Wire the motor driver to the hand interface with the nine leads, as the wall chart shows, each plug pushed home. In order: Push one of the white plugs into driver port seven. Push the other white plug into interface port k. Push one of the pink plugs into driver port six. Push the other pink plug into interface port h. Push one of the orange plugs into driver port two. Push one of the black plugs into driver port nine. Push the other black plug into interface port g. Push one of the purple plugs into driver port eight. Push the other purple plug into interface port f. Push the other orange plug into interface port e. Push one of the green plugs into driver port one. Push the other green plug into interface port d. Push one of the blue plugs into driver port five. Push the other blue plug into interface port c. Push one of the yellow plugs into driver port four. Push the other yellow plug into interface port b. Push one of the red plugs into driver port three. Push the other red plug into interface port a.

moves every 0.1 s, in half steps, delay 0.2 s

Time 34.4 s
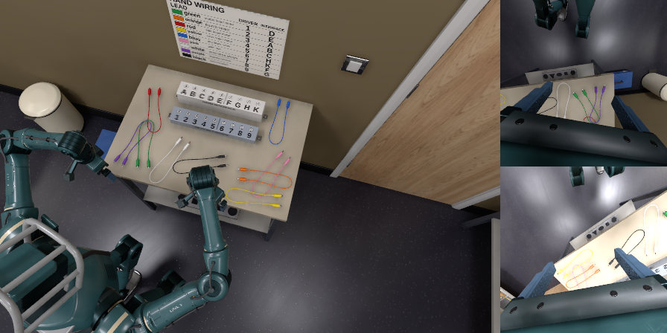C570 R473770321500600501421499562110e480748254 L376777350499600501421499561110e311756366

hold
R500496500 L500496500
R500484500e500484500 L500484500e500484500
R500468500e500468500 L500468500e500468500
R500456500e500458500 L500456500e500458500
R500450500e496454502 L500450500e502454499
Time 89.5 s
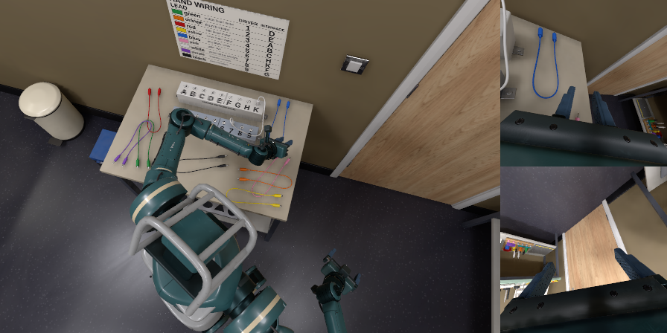C570 R597814270553570548434499575110e567748174 L547813394560559554579470446032e446761388

L480522477508512527500
L483518482505510522500e505506497
L488512486505508518500
L491510487502506512500
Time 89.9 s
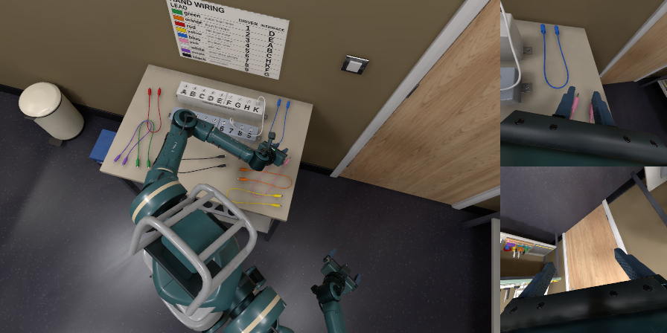C570 R597814270553570548434499575110e567748174 L543818388551568553577492437032e448762388

L493506492502504508500
hold
hold
L505524504500502500497
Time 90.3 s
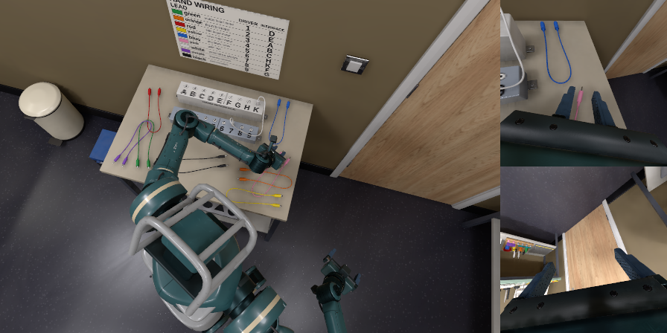C570 R597814270553570548434499575110e567748174 L541819386547571553575500434032e449763387

L507548508500506500494
L507556508500506500500
L507550508500504500500
L503540505
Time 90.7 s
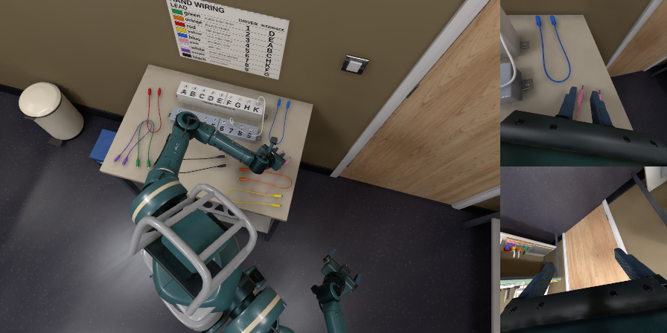C570 R597814270553570548434499575110e567748174 L542826387548571551573500432026e450765387

L501526502500502500500
L500516500
L500508500
hold
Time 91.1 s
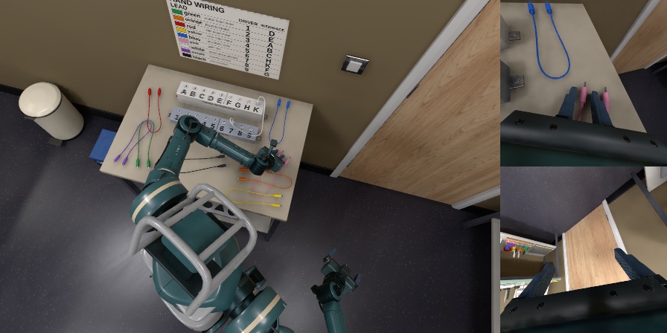C570 R597814270553570548434499575110e567748174 L543834388549571550572500431026e451769385

hold
L500500500500500500474
hold
hold
hold
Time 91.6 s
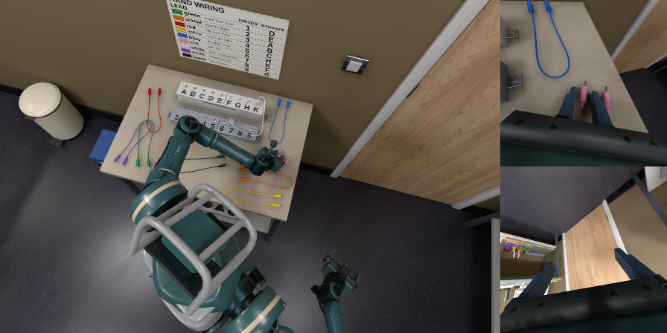C570 R597814270553570548434499575110e567748174 L543835388549571550572500430026e451769385

hold
hold
hold
hold
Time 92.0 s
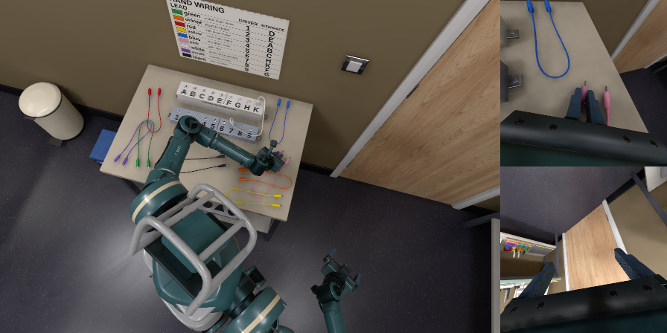C570 R597814270553570548434499575110e567748174 L543835388549571550572500430010e451769385

hold
hold
hold
hold
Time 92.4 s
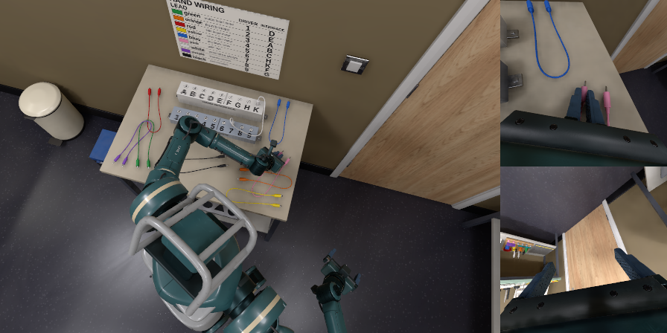C570 R597814270553570548434499575110e567748174 L543835388549571550572500430010e451769385

hold
hold
hold
hold
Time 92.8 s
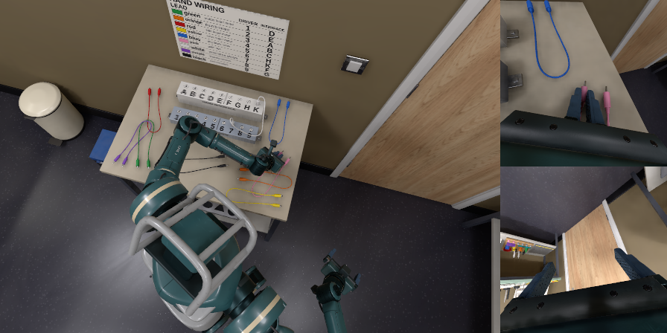C570 R597814270553570548434499575110e567748174 L543835388549571550572500430010e451769385

hold
hold
L497470499492488490500
L494444497484478484500
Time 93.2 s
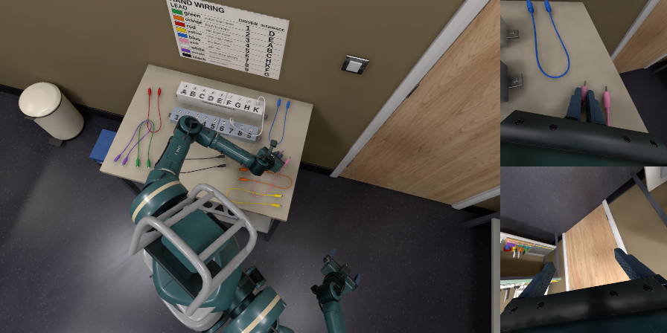C570 R597814270553570548434499575110e567748174 L543835388549571550572500430010e451769385

L491446496481474483500
L490458499483474482500
L488468500482474480500
L484472500482474480500
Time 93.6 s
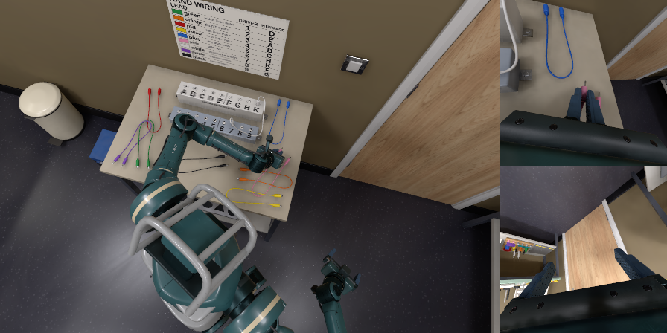C570 R597814270553570548434499575110e567748174 L541825388549571550581484444010e448767386

L483474498483474482500
L481476499483474482500
L479478500482476480500
L477480499482476480500
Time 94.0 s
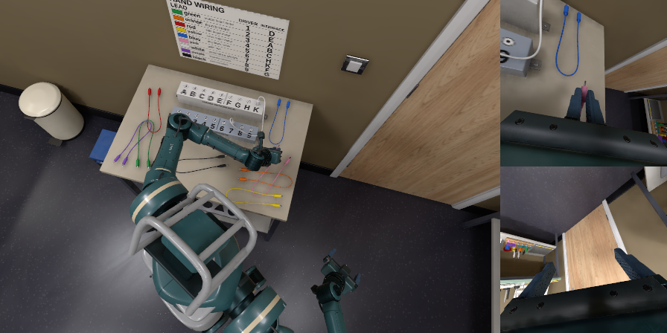C570 R597814270553570548434499575110e567748174 L537818387549571551587465464010e443768387

L475482500480474481500
L473482501480474481500
L472484499481476483500
L472486499483476482500
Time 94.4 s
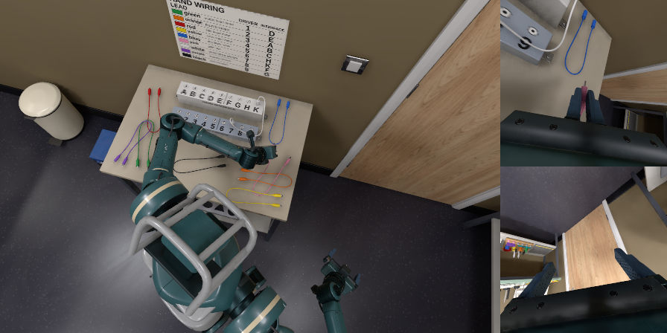C570 R597814270553570548434499575110e567748174 L532814387550570550585448487010e437768387

L471488502482474480500
L471488502480476481500
L470488503481476483500
L471490505481476483500
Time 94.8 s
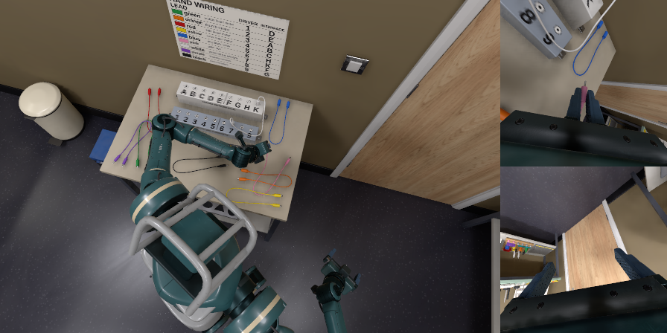C570 R597814270553570548434499575110e567748174 L526811387551570550576436511010e430769387

L471492505480474481500
L471494505480474481500
L470494507481476483500
L471494509483476482500
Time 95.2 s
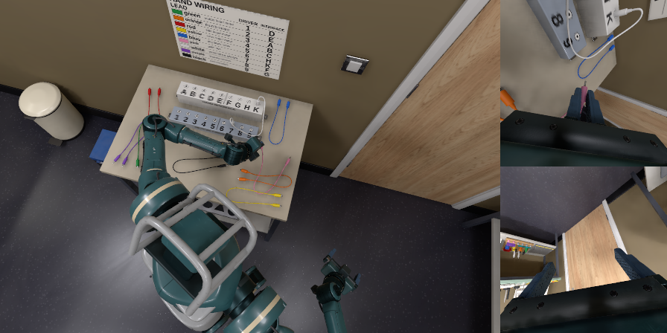C570 R597814270553570548434499575110e567748174 L519809388551570550562430535010e422768386

L471496509480476481500
L471496509480476481500
L470496512480474481500
L469496515481474483500
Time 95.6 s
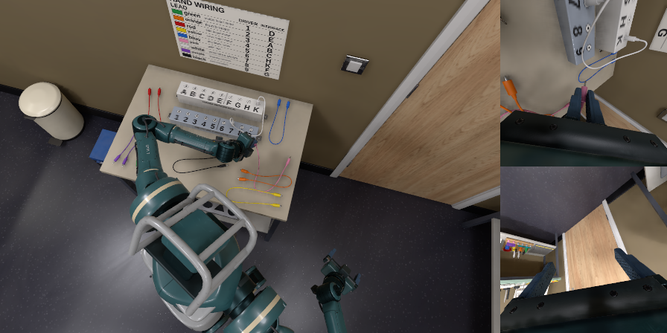C570 R597814270553570548434499575110e567748174 L513808390552570549544429555010e414767385

L469494515481476483500
L468496517480476481500
L468496520480476481500
L467498518480476484500
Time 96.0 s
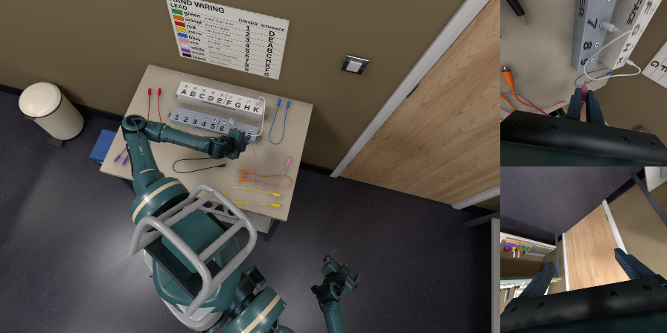C570 R597814270553570548434499575110e567748174 L506807393552570549521433571010e405763383

L466498521479476482500
L467498523480476481500
L468496525481476483500
L468498525480476484500
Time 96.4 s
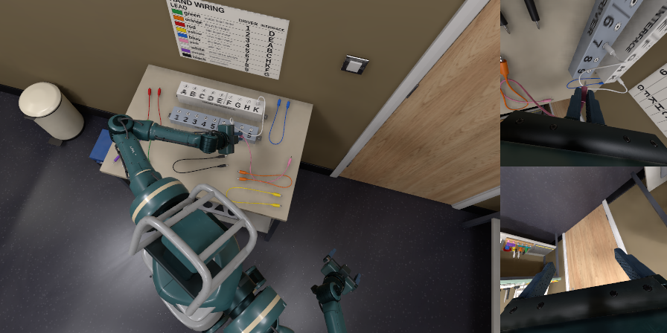C570 R597814270553570548434499575110e567748174 L498806398553570548498444583010e396757380

L466498525479476482500
L467498527480476481500
L470498528481476483500
L471500530480476484500
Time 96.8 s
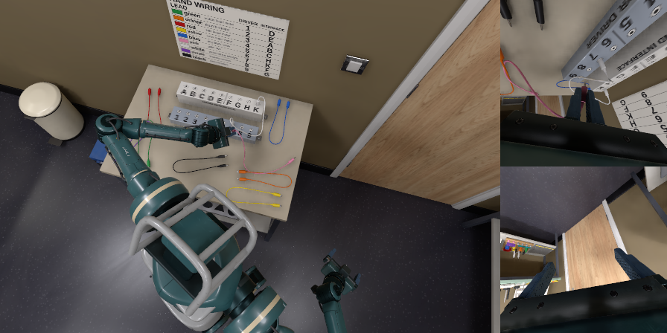C570 R597814270553570548434499575110e567748174 L491805403554570547475460588010e389750376

L469504535480474484500
L469510542479474482500
L472518549479476482500
L476530552480478484500
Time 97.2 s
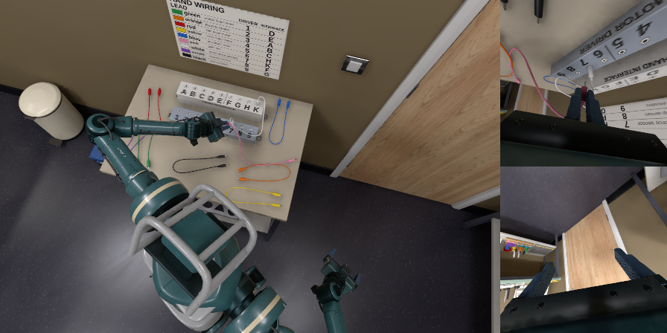C570 R597814270553570548434499575110e567748174 L484806410554570547454478586010e385744373

L489550550483480486500
L500562541488484491500
L502544524494490497500
L499514507499496498500
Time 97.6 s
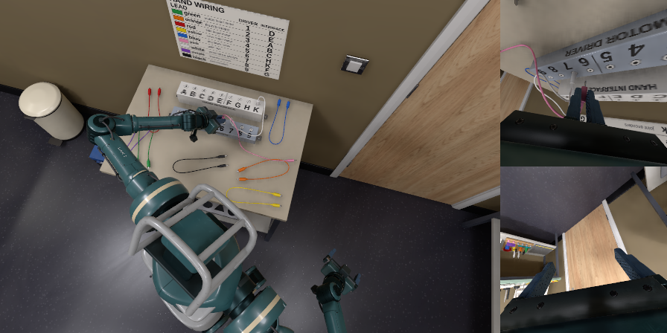C570 R597814270553570548434499575110e567748174 L481815421555570546439496579011e385745373

hold
hold
hold
L500504500
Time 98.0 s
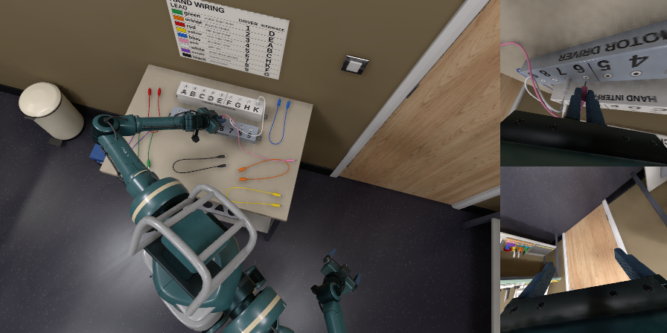C570 R597814270553570548434499575110e567748174 L481818423554570546436498577011e387748374

L499508498
L499512498
L500510500
L500510500
L500510500
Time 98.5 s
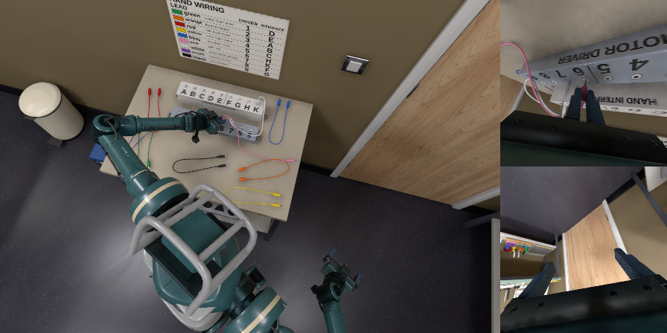C570 R597814270553570548434499575110e567748174 L481820423554570546436498577011e387748374

hold
hold
L500504500
hold
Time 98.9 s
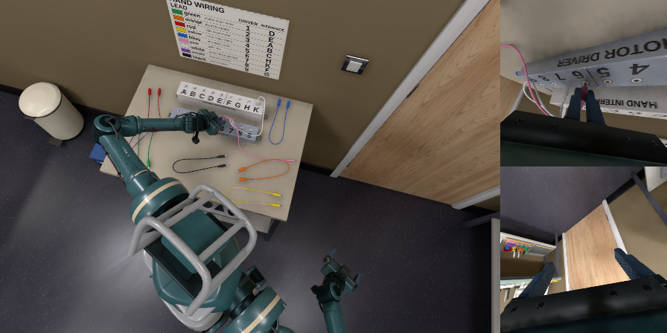C570 R597814270553570548434499575110e567748174 L480821423554570546436498577011e387749375

hold
L500508500
L500514500
L500518500
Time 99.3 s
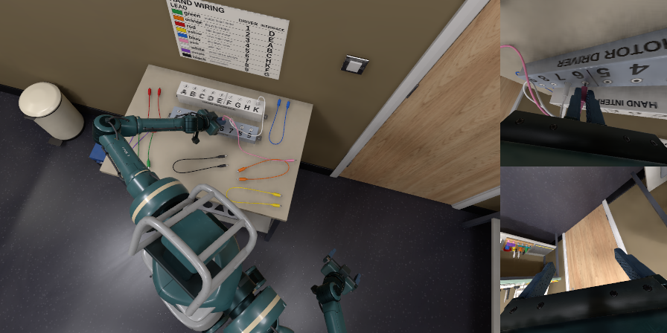C570 R597814270553570548434499575110e567748174 L480821423554570546436498577011e387749375

L500516500
L500518500
L500520500
L500520500
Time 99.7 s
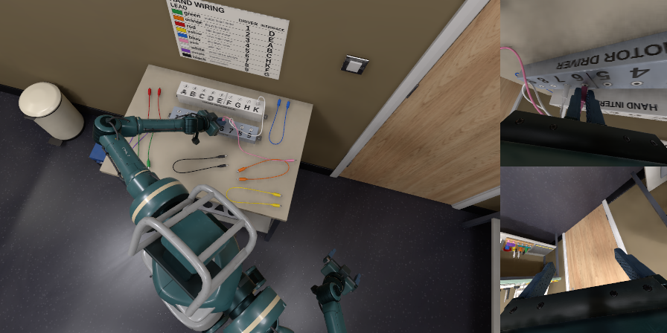C570 R597814270553570548434498575110e567748174 L480822423555569547436498577011e387750375

L500518500
hold
hold
L500510500
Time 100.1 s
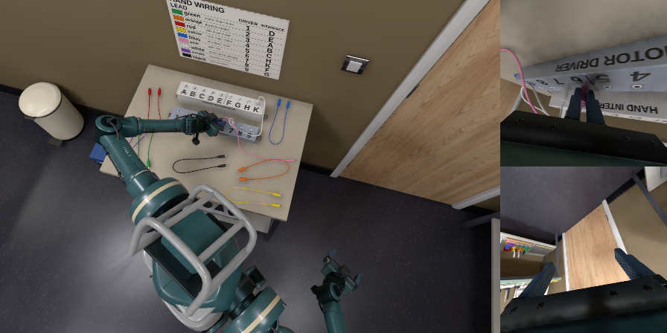C570 R597814270553570548434498575110e567748174 L480823423555569547436498577011e388750375

L500504500
L500500500
L500498500
L500496500
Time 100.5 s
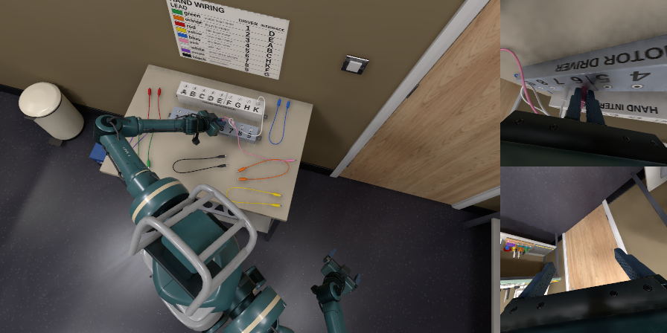C570 R597814270553570548434499575110e567748174 L480823423555570546436498577011e388750375

hold
hold
L500496500500500500514
hold
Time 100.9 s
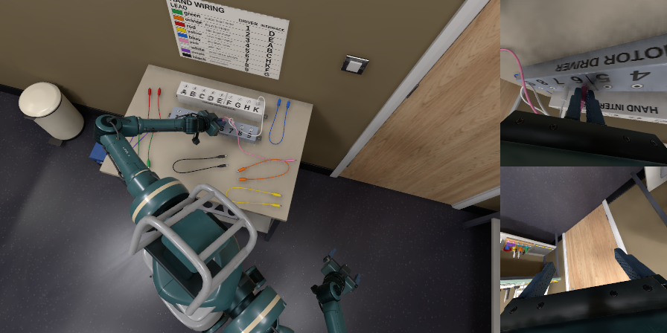C570 R597814270553570548434499575110e567748174 L481823423554570546436498577011e388750375

hold
hold
L495496496
L486484487
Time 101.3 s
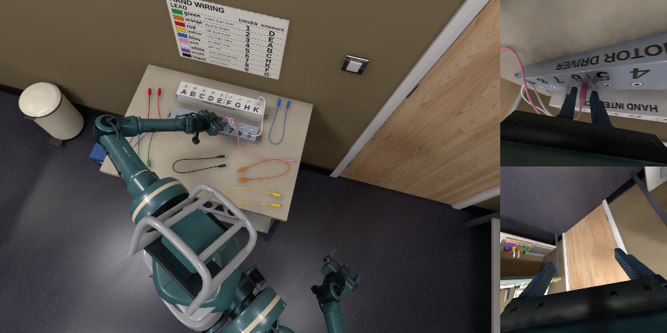C570 R597814270553570548434499575110e567748174 L481823423554570546436498577025e388750375

L480470484
L481462486
L484460488500500500505
L486460487
